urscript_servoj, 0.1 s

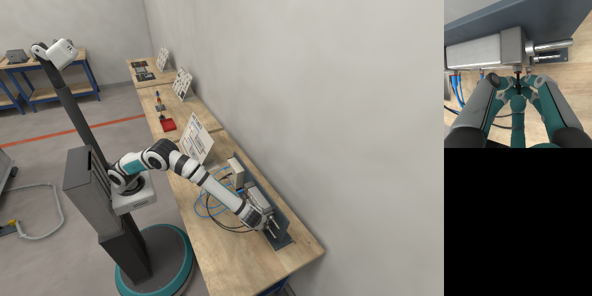R joints 50 46 76 36 61 83, 583 -421 177, 42 29 -86, -76 -40 -51, 18, tips 0 -18 147, 17 -5 147, 8 9 145, 12 -17 93, -8 -3 141. Torso joints 737. Base. Camera 197 -819 1090, 33 68 -65, 90 -43 1
servoj([0.8703, 0.8001, 1.3179, 0.6228, 1.0619, 1.4443])
rq_move(225)
set_thumb([0.000, -0.018, 0.147])
set_index([0.017, -0.005, 0.147])
set_middle([0.008, 0.009, 0.145])
set_ring([0.012, -0.017, 0.093])
set_little([-0.008, -0.003, 0.141])
set_torso([0.737])
set_base([0.000, 0.000, 0.0000])

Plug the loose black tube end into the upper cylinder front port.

servoj([0.8691, 0.8015, 1.3166, 0.6240, 1.0608, 1.4447])
rq_move(250)
set_index([0.017, -0.006, 0.147])
set_middle([-0.003, -0.002, 0.136])
set_little([0.005, 0.003, 0.131])
set_base([0.000, 0.000, -0.0001])
